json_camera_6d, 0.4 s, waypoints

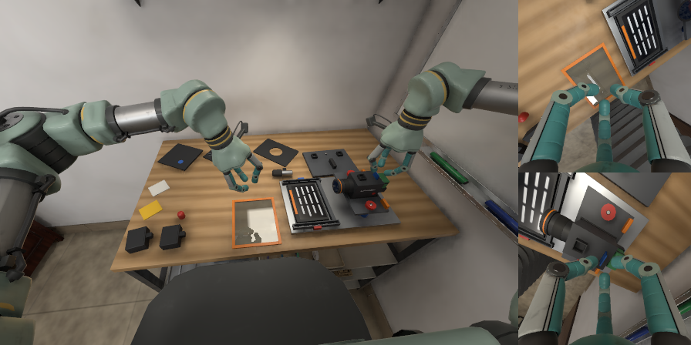R 369 -15 567, 0 69 72, 100 -7 7, 23, tips 0 -20 147, 17 10 146, -17 10 147. L -32 24 525, 34 63 70, 93 -31 -18, 20, tips 0 18 147, 16 -9 147, -15 -9 147. Base. Head -6 46. Camera 1343, 0 -69 -72
{"right": {"position": [0.369, -0.015, 0.567], "rotation": [-0.098, -0.716, 0.691, 0.995, -0.070, 0.069], "gripper": 0.023, "thumb": [0.000, -0.020, 0.147], "index": [0.017, 0.010, 0.146], "middle": [-0.017, 0.010, 0.147]}, "left": {"position": [-0.032, 0.024, 0.525], "rotation": [-0.101, -0.716, 0.691, 0.935, -0.306, -0.180], "gripper": 0.020, "thumb": [0.000, 0.018, 0.147], "index": [0.016, -0.009, 0.147], "middle": [-0.015, -0.009, 0.147]}, "base": [0.000, 0.000, 0.000], "head": [-0.100, 0.799]}

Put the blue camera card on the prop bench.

{"right": {"position": [0.371, 0.005, 0.586], "rotation": [-0.105, -0.718, 0.688, 0.995, -0.074, 0.074], "gripper": 0.023, "thumb": [0.000, -0.020, 0.147], "index": [0.016, 0.010, 0.146], "middle": [-0.017, 0.010, 0.147]}, "left": {"position": [-0.032, 0.024, 0.525], "rotation": [-0.101, -0.716, 0.690, 0.935, -0.306, -0.181], "gripper": 0.020, "thumb": [0.000, 0.018, 0.147], "index": [0.015, -0.009, 0.147], "middle": [-0.016, -0.009, 0.147]}, "base": [0.000, 0.000, 0.000], "head": [-0.100, 0.796]}
